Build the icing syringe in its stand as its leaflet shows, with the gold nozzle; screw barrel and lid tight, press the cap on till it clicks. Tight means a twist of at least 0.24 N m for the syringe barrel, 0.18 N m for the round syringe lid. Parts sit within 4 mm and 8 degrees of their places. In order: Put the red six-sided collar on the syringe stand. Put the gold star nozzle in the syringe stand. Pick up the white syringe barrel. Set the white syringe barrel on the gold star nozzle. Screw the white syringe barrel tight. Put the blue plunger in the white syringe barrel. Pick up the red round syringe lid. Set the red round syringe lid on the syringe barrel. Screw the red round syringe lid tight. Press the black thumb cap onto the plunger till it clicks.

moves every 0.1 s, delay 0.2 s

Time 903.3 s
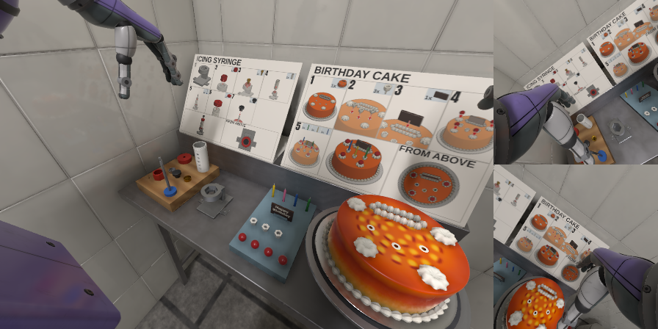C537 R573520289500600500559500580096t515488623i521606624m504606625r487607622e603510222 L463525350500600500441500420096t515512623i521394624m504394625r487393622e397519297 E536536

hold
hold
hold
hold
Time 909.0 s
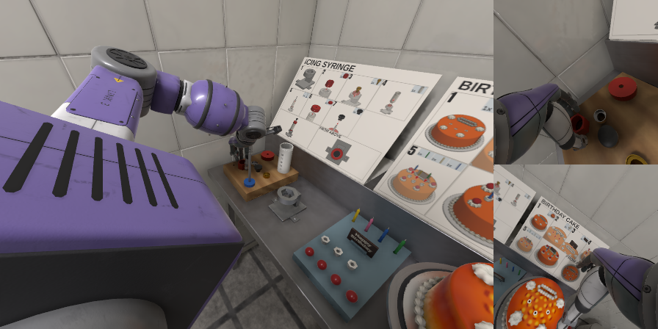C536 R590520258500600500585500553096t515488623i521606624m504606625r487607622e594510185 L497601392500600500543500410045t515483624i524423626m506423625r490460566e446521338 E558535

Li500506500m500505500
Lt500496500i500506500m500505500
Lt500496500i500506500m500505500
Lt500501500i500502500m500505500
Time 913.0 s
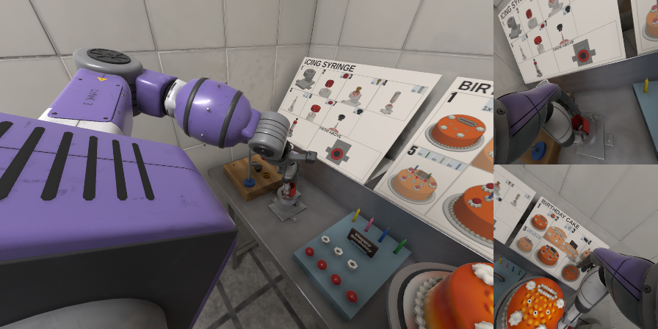C536 R590520258500600500585500553096t515488623i521606624m504606625r487607622e594510185 L531592349510599493455498411029t515477624i523433625m506433625r490457555e442522336 E558535

L499502501503500506500
L502503499504500509500
L503504498504500510500
L503505498504500508500
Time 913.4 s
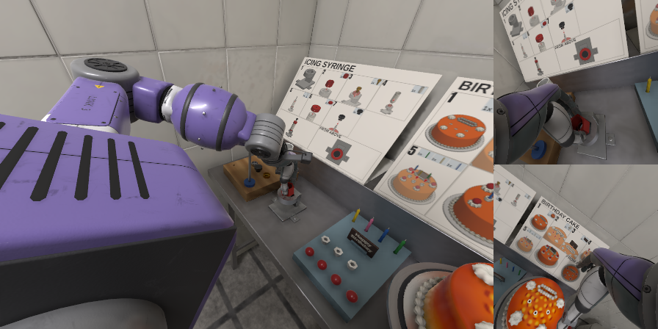C536 R590520258500600500585500553096t515488623i521606624m504606625r487607622e594510185 L530593350507600495455499411029t515477624i523433625m506433625r490457555e445519337 E558535

L502506499t500482495i500509498m500507498
L500506500
L500503501500500499500
hold
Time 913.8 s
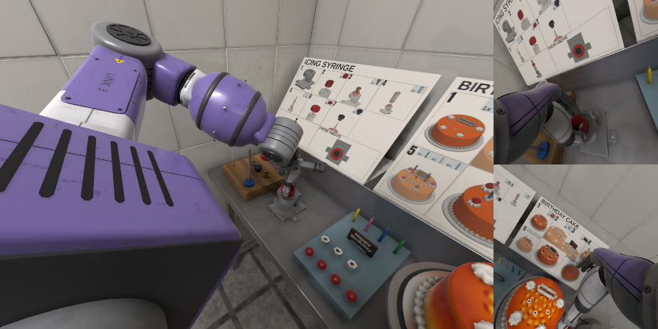C536 R590520258500600500585500553096t515488623i521606624m504606625r487607622e594510185 L531594350498600499455499411029t515477624i523434625m506433625r490457555e452513337 E558535

hold
Lt501486497i499507498m500506498
L500500500t500495499i500502499m500502499
Lt500501500i500499500m500499500
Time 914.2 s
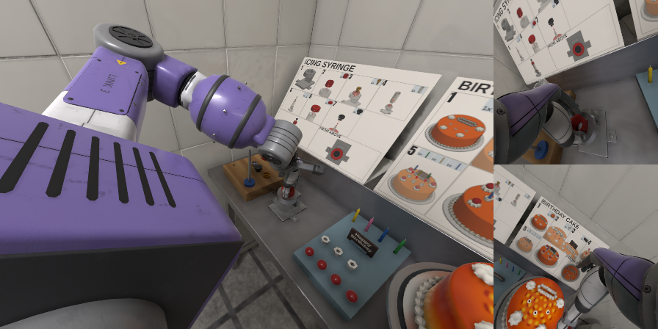C536 R590520258500600500585500553096t515488623i521606624m504606625r487607622e594510185 L531595350499600499455499411029t514477624i524434625m506433625r490457555e452514338 E558535

Lt500501500i500499500m500499500
Lt500502500i500498500m500498500
Lt500502500i500497500m500498500
Lt500505500i500493500m500494500r500501502
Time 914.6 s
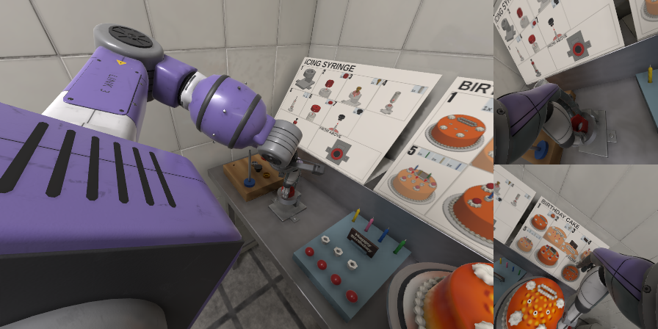C536 R590520258500600500585500553096t515488623i521606624m504606625r487607622e594510185 L531595350499600499455499411033t514479624i525432625m506431625r490457555e452514337 E558535

Lt500505500i500492500m500493500r500501505
Lt501503500i499494500r500502508
Lt501500500r500502507
Lr500501505
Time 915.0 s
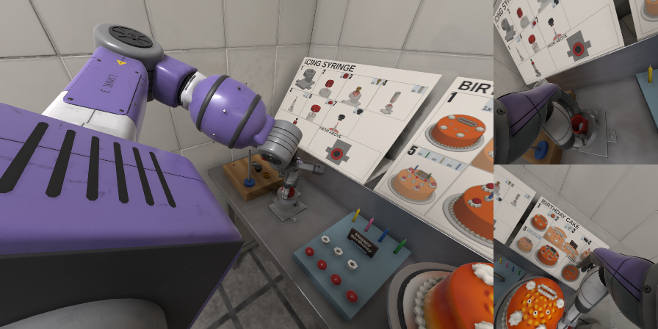C536 R590520258500600500585500553096t515488623i521606624m504606625r487607622e594510185 L531595350499600499455499411044t514484624i525425625m506425626r490458559e452514337 E558535

hold
L500498500r500500502
L501490500
L501483500
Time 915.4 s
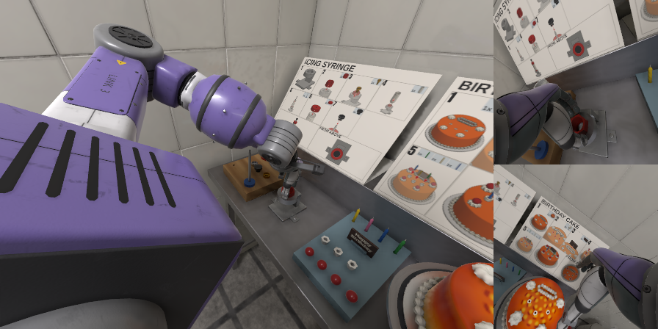C536 R590520258500600500585500553096t515488623i521606624m504606625r487607622e594510185 L531595350499600499455499411045t515483624i524423625m507423625r490459565e452514337 E558535

L501480500
L500482500499500500500
L500490500
L500497500
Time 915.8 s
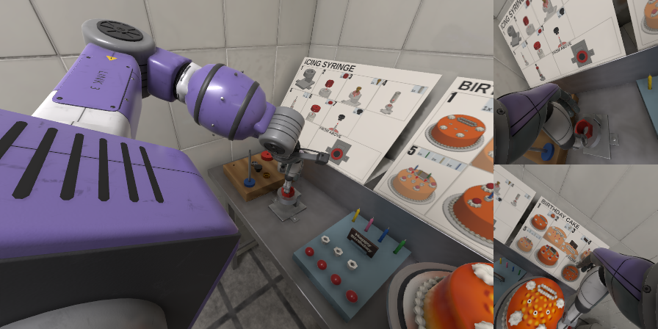C536 R590520258500600500585500553096t515488623i521606624m504606625r487607622e594510185 L531588350499600499455499411045t515483624i524423625m507423625r490460566e450512337 E558535

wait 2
Lt500501500i500499500m500501500
Lt500507501i499491501m499510495
Lt500517501i496481501m498525479
Lt500524499i495477499m499531460
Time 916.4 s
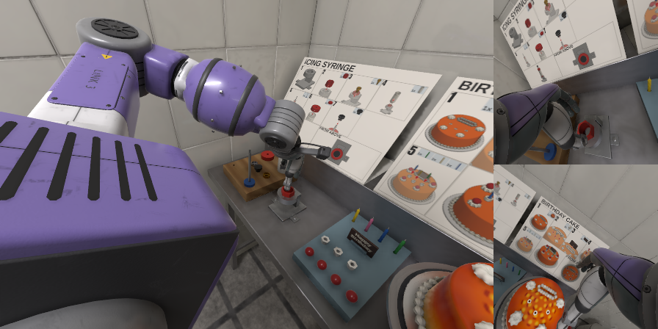C536 R590520258500600500585500553096t515488623i521606624m504606625r487607622e594510185 L531586350499600499455498411045t515483624i524423625m507423625r490460566e449512336 E558535

Lt500522498i494481497m501520461
Li495489497m501509474
Lm501501488
Lm500501494
